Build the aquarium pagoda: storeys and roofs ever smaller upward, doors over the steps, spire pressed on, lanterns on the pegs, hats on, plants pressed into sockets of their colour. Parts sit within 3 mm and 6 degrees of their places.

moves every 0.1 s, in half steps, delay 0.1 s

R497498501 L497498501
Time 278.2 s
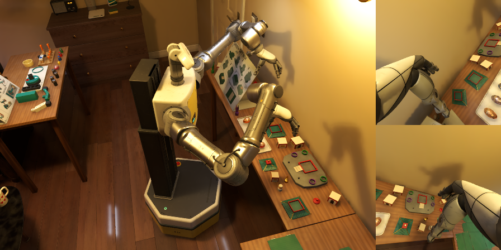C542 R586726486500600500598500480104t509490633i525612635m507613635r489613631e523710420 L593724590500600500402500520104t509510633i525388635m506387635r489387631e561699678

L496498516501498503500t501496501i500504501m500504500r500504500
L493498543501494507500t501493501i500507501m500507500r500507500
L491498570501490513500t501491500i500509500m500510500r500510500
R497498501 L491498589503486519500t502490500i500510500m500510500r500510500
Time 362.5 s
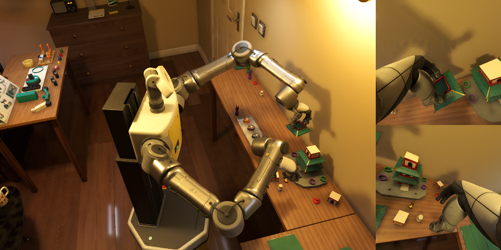C542 R588767451502600506597500475063t512511634i525591636m507590636r489544571e516727381 L622753516499600501407500462042t514479634i526421635m507421636r489454561e556685584

L521482403499516497500t500482497i499508499
L521490403499514497500t500482497
L521496409499514497500t500482497
L518502421499514497500t500482496
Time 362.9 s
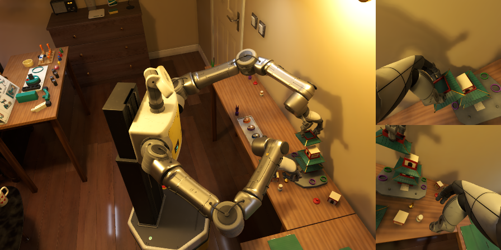C542 R588767451502600506597500475063t512511634i525591636m507590636r489544571e516727381 L627749497499600501404499472042t514479634i526421635m507421636r489454561e559687566

L512514444499510497500t500482496
L506526470t500482496
L502520490498502499500t500482496
Lt500482496
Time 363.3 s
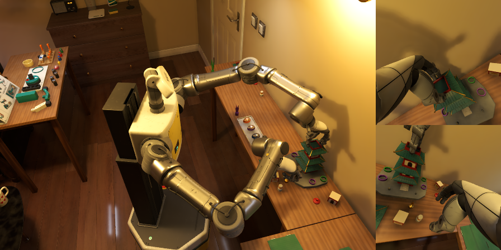C542 R588767451502600506597500475063t512511634i525591636m507590636r489544571e516727381 L630753484499600501402500479042t514479634i526421635m507421636r489454561e560692554

Lt500482496
Lt500482496
Lt500482496
Lt500482496
Lt500482497
Lt500482497
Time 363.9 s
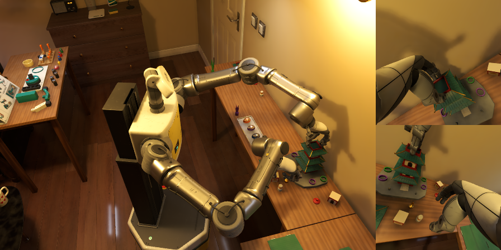C542 R588767451502600506597500475063t512511634i525591636m507590636r489544571e516727381 L630754484499600500402500479042t514479634i526421635m507421636r489454561e561692554

L498498506t500482496
Lt500482496
Lt500482496
L497498503t500482496
Lt500482496
Lt500482496
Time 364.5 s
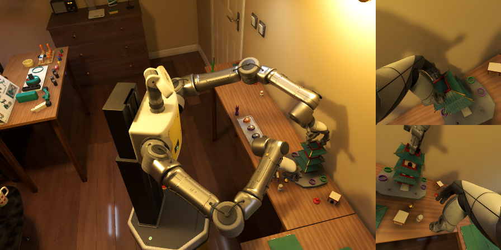C542 R588767451502600506597500475063t512511634i525591636m507590636r489544571e516727381 L630754484499600500402500479042t514479634i526421635m507421636r489454561e561692555

Lt500482497
L497502503499500497500t500482497m499510497
L497506503t500482496
L497510503t500482496
L497510501t500482496
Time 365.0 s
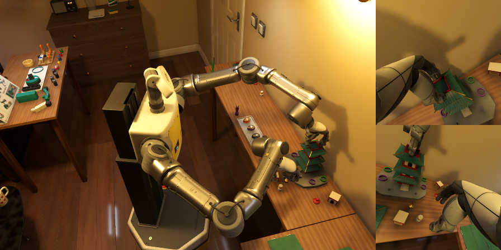C542 R588767451502600506597500475063t512511634i525591636m507590636r489544571e516727381 L630755484501600500402501479042t514479634i526421635m507421636r489454561e561692555

L497508501t500482496
L497504501t500482496
Lt500482497
Lt500482497
Lt500482497
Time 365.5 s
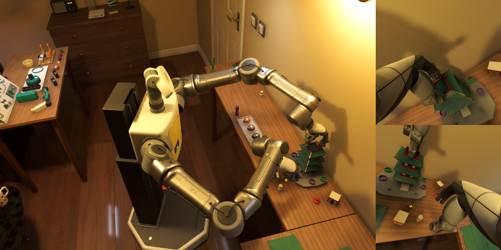C542 R588767451502600506597500475063t512511634i525591636m507590636r489544571e516727381 L630756484501600500402501479043t514480634i526421635m507421635r489454561e561693555

Lt500482496
Rt500503500i500497500m500496500 L499502502t500491499i500504500m500505499
Rt501504500i500496500m500495500 Lt500499500i500500501m500501500
Rt501505500i500496500 Lt500501500i500499500m500499500
Rt500501500i500499500
Rt500508499i500496499m500495498r500500498 Lt500501500i500499499m500499500
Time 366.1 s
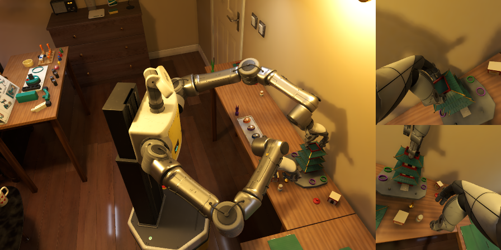C542 R588767451502600506597500475055t513515634i525587636m507586636r489544571e516727381 L630757484501600500402501479045t513481634i526420636m507420636r489454561e561694555

Rt500502500i500498500m500499500r500499500 Li500498500m500499500
Rt500506499i500496499m500497499r500500499 L497498503t499504500i500495500m500494500
Rt500498500i500501500m500502500r500500501 Lt499505500i500494500m500491500r500502505
Ri500501500m500502500 Lt499503500m500494500r500501506
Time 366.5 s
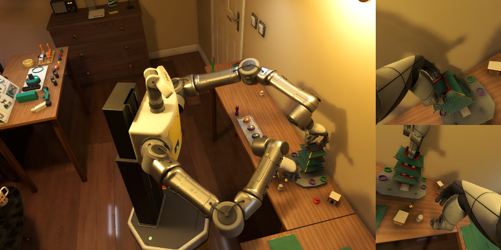C542 R588767451502600506597500475046t514520634i525583635m506582635r489543571e516727381 L630757484501600500402501479052t513484634i526416636m507416636r489454561e561694555

Lm500499500r500501506
R512500498500502500500 L497486503i499499500r500501505
R533502494500508500500 L495468507498498499500r500501504
R557506489503514499500 L489462526498492499500r500501503
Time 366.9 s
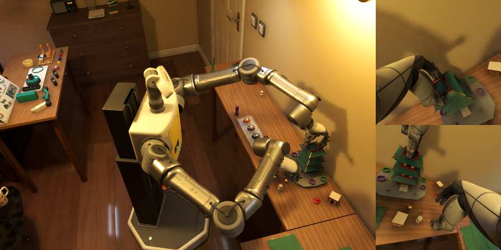C542 R589767451502600506597500474051t513518634i525585635m507585635r489543571e517727381 L630756484501600500402501479058t513486634i526413635m507412636r489456568e561693555

R573508485503518499500 L481470557498482499500
R583510483501520498500e535514541 L472484584497474501500
R590510481501520498500e537516546 L465498600497468501500e491476568
R593512480502522496500 L462506608497466501500
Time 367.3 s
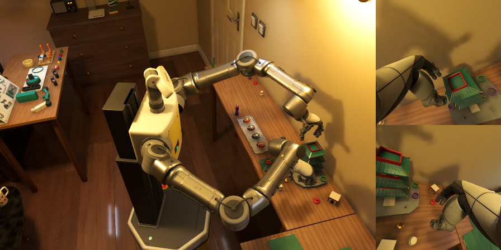C542 R607770447502600508592501461051t513518634i525585635m507585635r489543571e522729387 L625750497502600498406501465058t513486634i525413636m507413636r489457571e560688564

R594512478502522496500 L462506608500466500500
R591512479502522496500 L462506608500466500500
R593510480502522494500 L460506607499464502500
R588510480500522494500 L460508607499464502500
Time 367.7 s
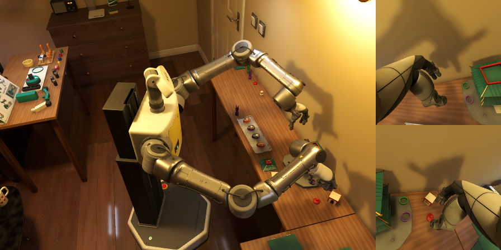C542 R628773442504600509584502446051t513518634i525585635m507585635r489543571e531729399 L618752520504600496418501443058t513486634i525413636m507413636r489457571e556683581

R582510480500520494500 L462508608499466502500
R563516485500516496500 L462508608500466500500
R539526490500510496500 L460506607500464500500
R518522494 L459506604500464500500
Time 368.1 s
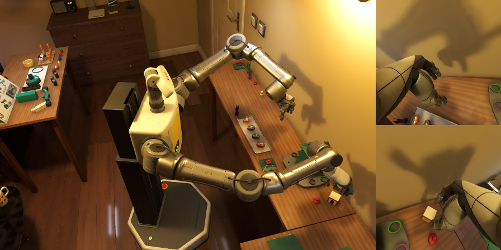C542 R644776439506599510577501436051t513518634i525585635m507585635r489543571e539728414 L610754543506600496435500424058t513486634i525413636m507413636r489457571e551682597

R503510497 L460506602500466500500
R498500499 L461506605500466500500e465500559
L461508605500464500500
L462506603500464500500
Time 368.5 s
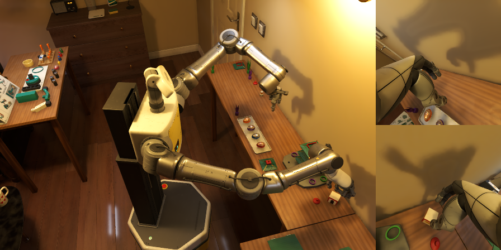C542 R645779438508599509576500435051t513518634i525585635m507585635r489543571e540729417 L602756565508600496457500410058t513486634i525413636m507413636r489457571e543682612

L462508603501466498500
L461508605501466498500
L461506605500464500500
L461506605500466500500
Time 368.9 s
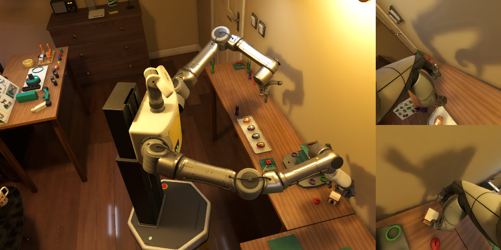C542 R646779438508599509576500435051t513518634i525585635m507585635r489543571e540729417 L594757588510599497481499402058t513486634i525413636m507413636r489457571e532684626

L463508604501468498500
L466508603503470499500
L470508602503476499500
L476510605503482499500e448510537
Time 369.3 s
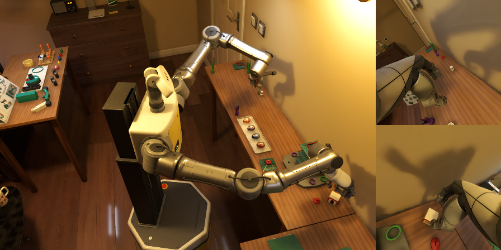C542 R645779438508599509576500435051t513518634i525585635m507585635r489543571e540729417 L586760610512599500504499400058t513486634i525413636m507413636r489457571e520687638

L482510607501488498500e449510533
L486510607501492498500
L489512606
L493512605
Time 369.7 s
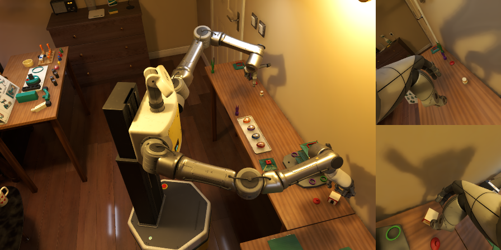C542 R645779438508599509576500435051t513518634i525585635m507585635r489543571e540729417 L583763634512599501512499401058t513486634i525413636m507413636r489457571e507690647

L494512608
L492512607
L492510607
L492510607
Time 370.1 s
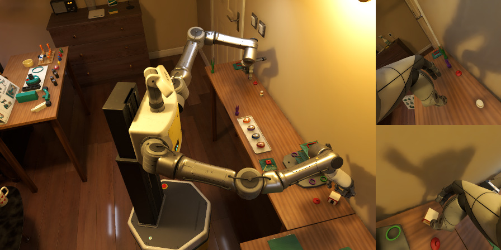C542 R645779438508599509576500435051t513518634i525585635m507585635r489543571e540729417 L582766658512599501512499401058t513486634i525413636m507413636r489457571e498693651

L495512606
L495512606
L493512605
L493512605
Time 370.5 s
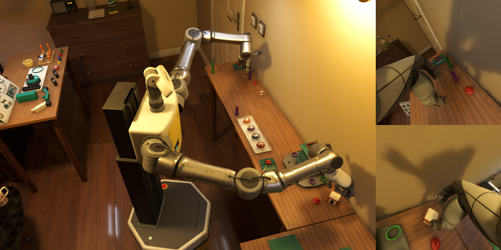C542 R646779438508599509576500435051t513518634i525585635m507585635r489543571e540729417 L581769681512599501512499401058t513486634i525413636m507413636r489457571e493695653

L495512606
L494512608
L495512606e536510491
L496512604
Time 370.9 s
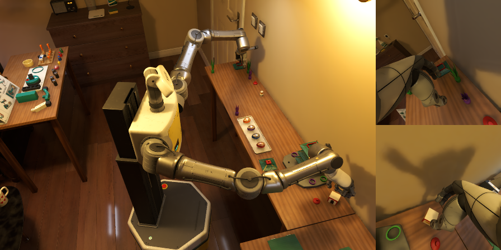C542 R645779438508599509576500435051t513518634i525585635m507585635r489543571e540729417 L579773705511599500513499401058t513486634i525413636m507413636r489457571e495697653

L496508604503500499500
L494510604503500499500
L495510600
L497516579
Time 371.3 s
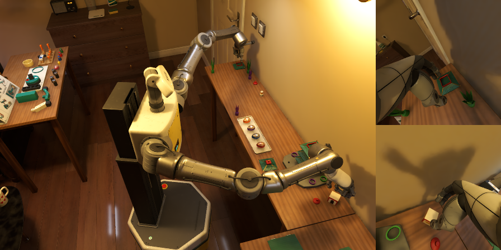C542 R645779438508599509576500435051t513518634i525585635m507585635r489543571e539729417 L578776728511599500513499401058t513486634i525413636m507413636r489457571e505702651

L499528549
L499528523
L500514506
hold
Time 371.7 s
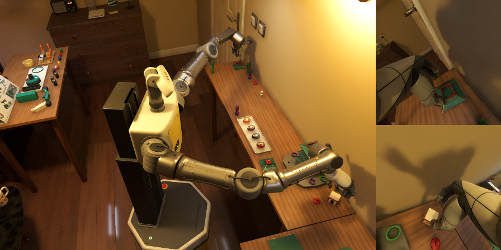C542 R646779438508599509576500435051t513518634i525585635m507585635r489543571e539729417 L578781738511599501512499401058t513486634i525413636m507413636r489457571e513717650

hold
hold
hold
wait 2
R497498497
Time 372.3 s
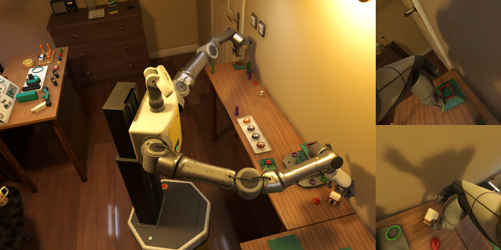C542 R646779438508599509576500435051t513518634i525585635m507585635r489543571e539729417 L578781738512599501512500401058t513486634i525413636m507413636r489457571e514718650

L497496497
R495498496
hold
hold
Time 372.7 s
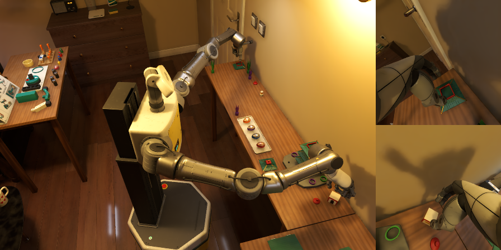C542 R645779438508599509576500435051t513518634i525585635m507585635r489543571e539729416 L578781738512599501512500401058t513486634i525413636m507413636r489457571e514718650

R497516497
R498534495500502500500
R498544495
R495546496
